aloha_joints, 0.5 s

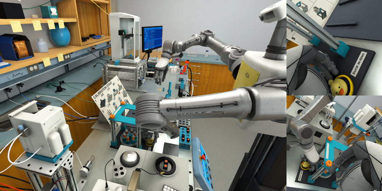R joints 75 86 -68 133 104 -47 -9, 512 -220 358, 0 0 -100, 34 94 0, 39, tips 14 23 134, 26 79 135, 6 79 135, -11 44 71. L joints 79 25 -122 110 18 -62 109, 521 -10 34, 3 17 -99, -89 45 5, 49, tips 13 -19 134, 25 -87 135, 7 -82 135, -11 -44 67. Torso joints 923. Base. Camera 383 707 731, 23 -86 -46, -96 -27 3
[1.379, 0.443, -2.136, 1.916, 0.312, -1.083, 1.909, 0.48, 0.013, -0.019, 0.134, 0.025, -0.087, 0.135, 0.007, -0.082, 0.135, -0.011, -0.044, 0.067, 1.303, 1.509, -1.183, 2.326, 1.820, -0.825, -0.160, 0.38, 0.014, 0.023, 0.134, 0.026, 0.079, 0.135, 0.006, 0.079, 0.135, -0.011, 0.044, 0.071, 0.923, 0.000, 0.000, 0.000]

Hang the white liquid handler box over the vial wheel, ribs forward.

[1.438, 0.468, -2.123, 1.997, 0.353, -1.113, 1.912, 0.52, 0.013, -0.016, 0.134, 0.026, -0.086, 0.135, 0.007, -0.085, 0.135, -0.011, -0.043, 0.071, 1.305, 1.510, -1.181, 2.327, 1.823, -0.826, -0.160, 0.38, 0.014, 0.023, 0.134, 0.026, 0.078, 0.135, 0.006, 0.079, 0.135, -0.011, 0.043, 0.071, 0.922, 0.000, 0.000, 0.000]
